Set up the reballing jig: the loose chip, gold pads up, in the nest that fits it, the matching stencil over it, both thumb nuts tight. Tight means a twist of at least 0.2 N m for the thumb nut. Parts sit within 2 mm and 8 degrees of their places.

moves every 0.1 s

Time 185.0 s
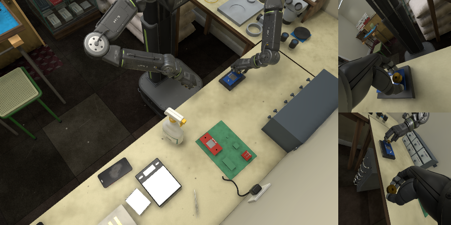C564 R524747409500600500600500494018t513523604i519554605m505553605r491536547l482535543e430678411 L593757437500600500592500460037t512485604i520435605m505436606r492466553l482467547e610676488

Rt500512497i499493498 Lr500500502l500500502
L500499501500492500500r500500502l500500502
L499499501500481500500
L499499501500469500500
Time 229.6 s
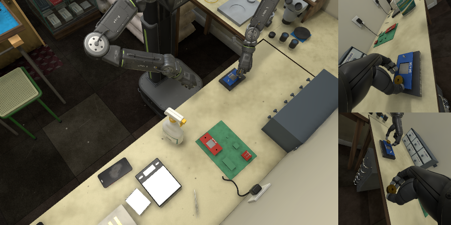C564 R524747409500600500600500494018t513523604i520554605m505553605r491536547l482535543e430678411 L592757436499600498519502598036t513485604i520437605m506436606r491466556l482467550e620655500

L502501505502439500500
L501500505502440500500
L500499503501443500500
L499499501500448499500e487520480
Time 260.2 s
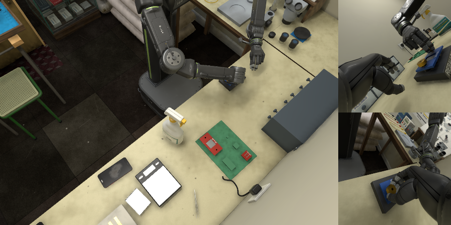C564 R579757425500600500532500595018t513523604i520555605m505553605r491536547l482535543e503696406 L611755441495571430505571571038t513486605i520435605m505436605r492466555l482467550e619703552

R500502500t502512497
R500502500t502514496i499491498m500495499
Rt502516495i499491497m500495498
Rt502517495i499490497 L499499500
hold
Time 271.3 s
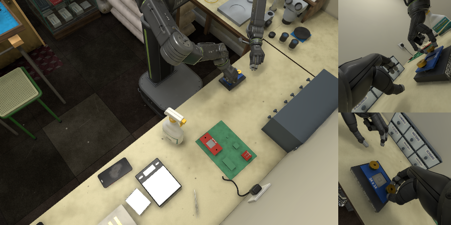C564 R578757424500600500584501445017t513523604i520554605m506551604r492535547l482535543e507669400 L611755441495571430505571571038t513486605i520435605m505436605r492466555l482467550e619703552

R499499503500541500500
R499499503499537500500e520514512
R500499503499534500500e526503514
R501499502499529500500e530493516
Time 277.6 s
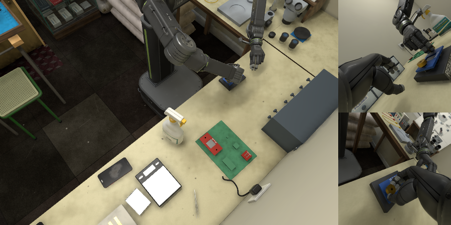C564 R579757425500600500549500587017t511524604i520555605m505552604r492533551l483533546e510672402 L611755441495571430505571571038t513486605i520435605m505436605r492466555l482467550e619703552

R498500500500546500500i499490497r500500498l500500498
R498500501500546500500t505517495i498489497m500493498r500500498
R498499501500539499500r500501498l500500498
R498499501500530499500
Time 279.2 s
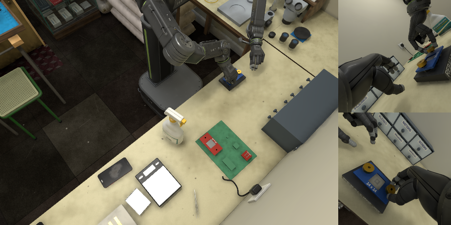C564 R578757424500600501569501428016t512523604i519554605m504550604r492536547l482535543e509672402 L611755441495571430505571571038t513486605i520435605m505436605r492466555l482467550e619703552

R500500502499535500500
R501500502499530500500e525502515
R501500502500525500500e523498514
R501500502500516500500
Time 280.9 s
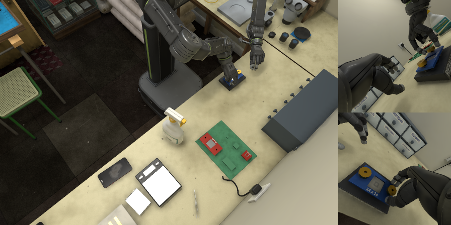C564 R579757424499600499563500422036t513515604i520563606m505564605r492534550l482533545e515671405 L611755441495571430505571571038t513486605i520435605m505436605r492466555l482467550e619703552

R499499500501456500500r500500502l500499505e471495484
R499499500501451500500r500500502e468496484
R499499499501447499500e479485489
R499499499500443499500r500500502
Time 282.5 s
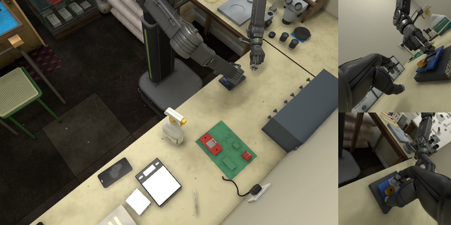C564 R579757425501600500538499592036t513515604i520563606m505564605r492534555l482532550e516664404 L611755441495571430505571571038t513486605i520435605m505436605r492466555l482467550e619703552

R497501499500452500500e514539513
R498501500500457500500e518534517
R499499501500463500500
R500499502500470500500
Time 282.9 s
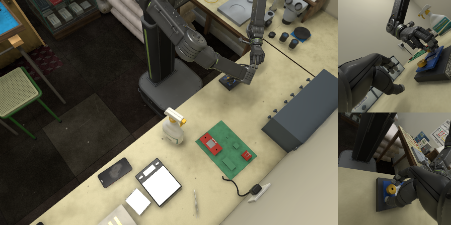C564 R579757425500600501489499599036t513515604i520563606m505564605r492534555l482532550e521675409 L611755441495571430505571571038t513486605i520435605m505436605r492466555l482467550e619703552

R499499503500481500500
hold
R499499501
hold
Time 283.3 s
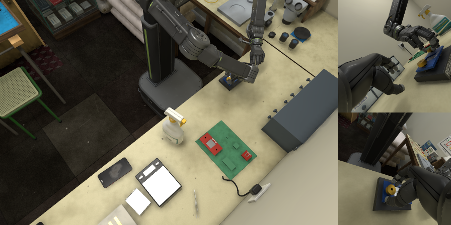C564 R579757425500600501477499597036t513515604i520563606m505564605r492534555l482532550e524677412 L611755441495571430505571571038t513486605i520435605m505436605r492466555l482467550e619703552

hold
Rt500504500i500496500m500497500
R500500500499501500500t500505500i500495500m500496500
R500500500500502500500i500495500
R499500500500503500500t500504500i500494500m500496501
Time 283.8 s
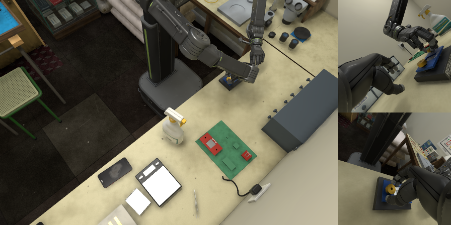C564 R579757425500600500478500597028t513519604i520559606m505561605r492534555l482532550e525677412 L611755441495571430505571571038t513486605i520435605m505436605r492466555l482467550e619703552

R498500500500503500500t500504500i500494500m500496501
R497500500500504500500i500494500m500496500
R497500500500505500500t500504500i500499500m500494500
R498500500500506500500t500502500i500500499m500494499
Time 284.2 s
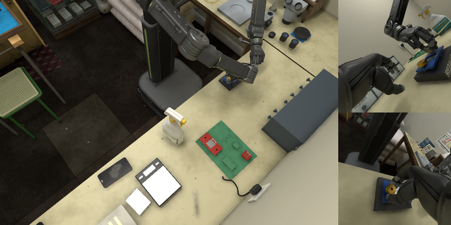C564 R579757425500600500481499598022t513522604i520556606m505557605r492534555l482532550e523677411 L611755441495571430505571571038t513486605i520435605m505436605r492466555l482467550e619703552

R498499500500511500500t500499500m500495500
R498499500500518500500t500501500i500497500m500499500
R498499500500525499500t501508498i500494499m500497499r500500499l500501499
R498499500500529499500t502515496i499491498m500494497r500500497l501500498
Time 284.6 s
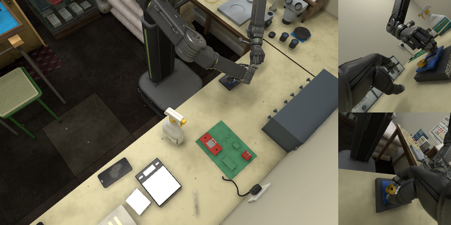C564 R579757425500600500501500600020t512522605i520555606m505554606r492534555l482533550e519675408 L611755441495571430505571571038t513486605i520435605m505436605r492466555l482467550e619703552

R498499499500534500500t503520494i498490497m499491496
R498499499500537500500l501500498
R498498499500541500500i498490497r500500498l501500498
R498499500500544499500i499489497r500500498
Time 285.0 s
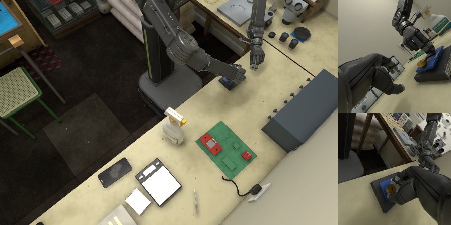C564 R579757425500600499543501591017t512524604i520555606m505552605r492534552l483533548e511672402 L611755441495571430505571571038t513486605i520435605m505436605r492466555l482467550e619703552

R498499500500547499500r500500498l500500498
R498498501501546499500r500500498l500500498
R497498501501539500500
R497499501501531500500t505518494r500500498l500500498
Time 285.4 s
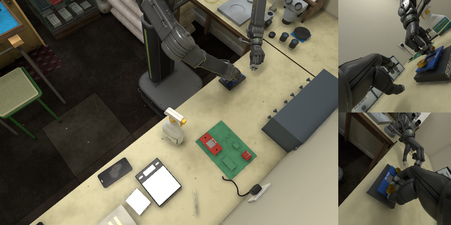C564 R579757424500600500583500556016t510524604i521554606m504552605r492534550l483533545e509662401 L611755441495571430505571571038t513486605i520435605m505436605r492466555l482467550e619703552

R498499502500524500500
R499498502500522499500e513483508
R499498502500523500500r500501499l500501499e508490505
R498499500499532501500
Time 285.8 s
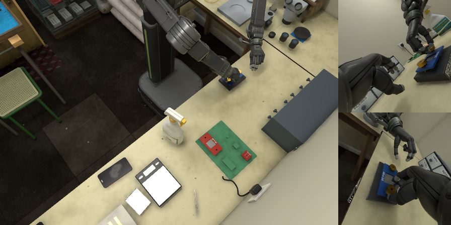C564 R579757424501600501594499534016t510523604i521553606m504551605r492534549l482533544e512656403 L611755441495571430505571571038t513486605i520435605m505436605r492466555l482467550e619703552

R498499500499541501500e497506498
R498500501499547501500e489521493
R497500501500549501500t506519494m501495498r499501499l500501499
R497500501500548501500
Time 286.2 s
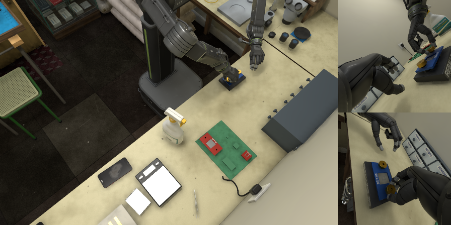C564 R579757424500600500598500478016t511523604i521553606m504550604r492535548l482534543e510661401 L611755441495571430505571571038t513486605i520435605m505436605r492466555l482467550e619703552

R498500501500546501500e509521505
R499500502499544501500
R500500503499541500500e519515511
R500500503499538500500
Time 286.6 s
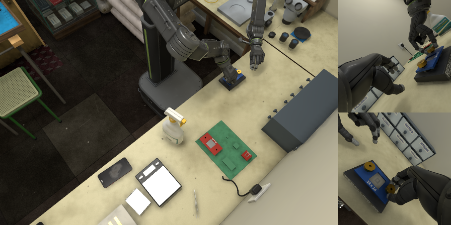C564 R578757424499600500573500431016t512523604i521553606m505550604r491536547l482535543e513667403 L611755441495571430505571571038t513486605i520435605m505436605r492466555l482467550e619703552

R500499502500534500500
R501499502500530500500
R501499502500525500500e513510510
R501499501500516500500
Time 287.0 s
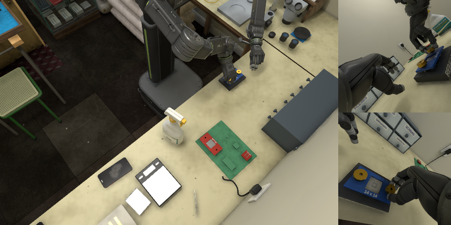C564 R578757424500600500543501410016t512523604i521553606m505550604r491536547l482535543e518672406 L611755441495571430505571571038t513486605i520435605m505436605r492466555l482467550e619703552

hold
hold
R502499501t506519494i497489496m500496498r500501499
hold
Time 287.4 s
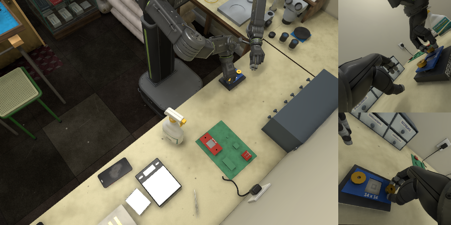C564 R578757424499600500536501407016t512523604i521553606m505550604r491536547l482535543e519672407 L611755441495571430505571571038t513486605i520435605m505436605r492466555l482467550e619703552

Rt505514496i498493497m500498499
Rt501504500i500498500m500499500r500499500
R501499501500499500500t500499500i501501500m501500500
R501499501500498500500t500499500i501501500m500501500
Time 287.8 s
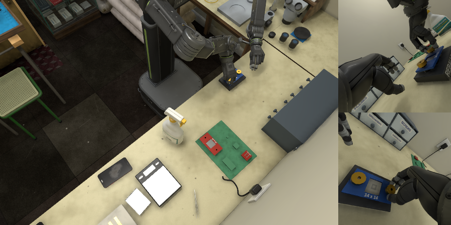C564 R578757424499600500537501407018t511522605i521554606m505551605r491535547l482535543e519672407 L611755441495571430505571571038t513486605i520435605m505436605r492466555l482467550e619703552

R500499501500497500500t501499500i500502500m500501500
R500499501500496500500t501499499i500503500m500502499
R499499501500494500500t502495500i500507500m500508500r500500501l500500501
R499500501500487499500t502492500i500509500m500512500r500499503l500499504
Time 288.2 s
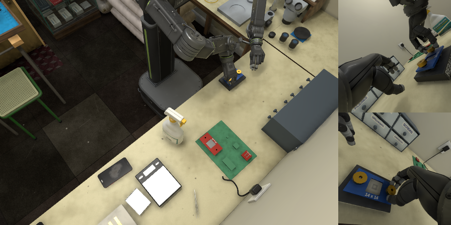C564 R579757424499600500541501409024t511519604i521557606m505555604r491535547l482535543e519672407 L611755441495571430505571571038t513486605i520435605m505436605r492466555l482467550e619703552

R499500501500478499500i499507500l500499503e491491493
R499500501500468500500t500498500i499503500m500505500r500499506l501499505
R499500500500462500500t500501500e475497485
R499499500500456500500l501499503e466504482
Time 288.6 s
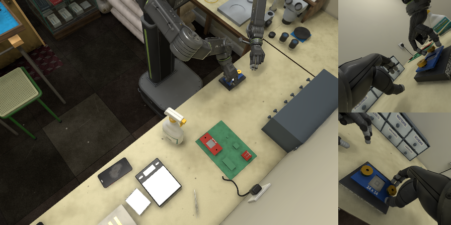C564 R579757425499600500569501427037t512514605i520564606m505564605r491534553l482533548e514669404 L611755441495571430505571571038t513486605i520435605m505436605r492466555l482467550e619703552

R499500499501451499500r500500502e462506482 Le501498497
R500499500501446499500r500500502l500500501
R500499499501443499500l500500501e490476494
R500499500500441499500
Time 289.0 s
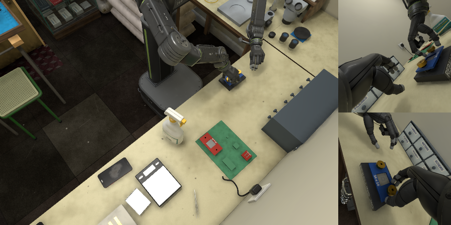C564 R579758425499600500598501481036t513515605i520564606m505564605r492534555l482533549e505667399 L611755441495571430505571571038t513486605i520435605m505436605r492466555l482467550e620703552

R499498500501443499500
R499497500501454499500
R499497499501467499500e521481512
R499498499500477500500e512494507
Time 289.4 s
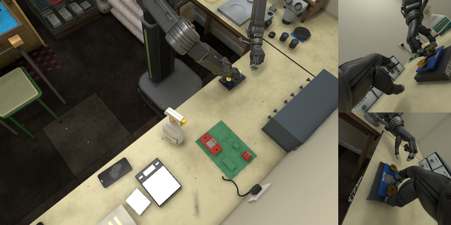C564 R579758425500600500594500534036t513515605i520564606m505564605r491534556l482533550e512656403 L611755441495571430505571571038t513486605i520435605m505436605r492466555l482467550e620703552

R497500499500480501500
R497500500500481501500
R498500500500481500500
R500499501500472500500e506512502
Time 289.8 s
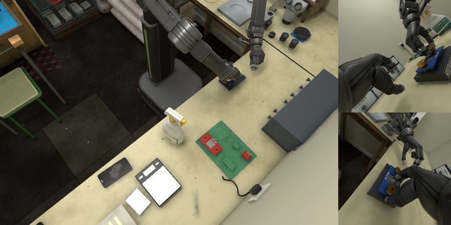C564 R579757425500600500581500559036t513515605i520564606m505564605r491534556l482533550e514657404 L611755441495571430505571571038t513486605i520435605m505436605r492466555l482467550e620703552

R501499501500459500500e506523502
R500500501500450500500e507534504 Le499501499
R498501500500447500500e509541507
R498499500500450500500e512540511
